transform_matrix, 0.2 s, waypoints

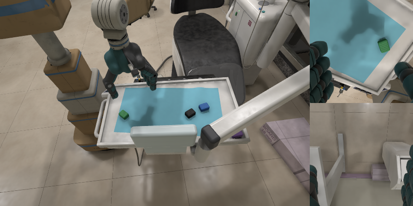R 662 -242 967, 0 0 -100, 0 100 0, 156, tips 0 -96 181, 43 93 184, 14 93 184, -14 93 184, -43 93 184. L 402 447 994, 2 -2 -100, 38 -93 2, 116, tips 0 74 181, 43 -68 184, 14 -68 184, -14 -68 184, -43 -68 184. Camera 829 544 1450, -59 -3 -81, 9 99 -10
right matrix: -1.000 -0.001 -0.002 0.662 -0.001 1.000 -0.003 -0.242 0.002 -0.003 -1.000 0.967; gripper: 0.156; thumb: 0.000 -0.096 0.181; index: 0.043 0.093 0.184; middle: 0.014 0.093 0.184; ring: -0.014 0.093 0.184; little: -0.043 0.093 0.184
left matrix: 0.925 0.379 0.022 0.402 0.379 -0.925 -0.017 0.447 0.014 0.024 -1.000 0.994; gripper: 0.116; thumb: 0.000 0.074 0.181; index: 0.043 -0.068 0.184; middle: 0.014 -0.068 0.184; ring: -0.014 -0.068 0.184; little: -0.043 -0.068 0.184

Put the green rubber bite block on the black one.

right matrix: -1.000 0.000 -0.001 0.662 0.000 1.000 -0.002 -0.241 0.001 -0.002 -1.000 0.967
left matrix: 0.864 0.503 0.023 0.407 0.504 -0.864 -0.015 0.421 0.012 0.025 -1.000 0.961; gripper: 0.097; thumb: 0.000 0.063 0.181; index: 0.043 -0.057 0.184; middle: 0.014 -0.057 0.184; ring: -0.014 -0.057 0.184; little: -0.043 -0.057 0.184
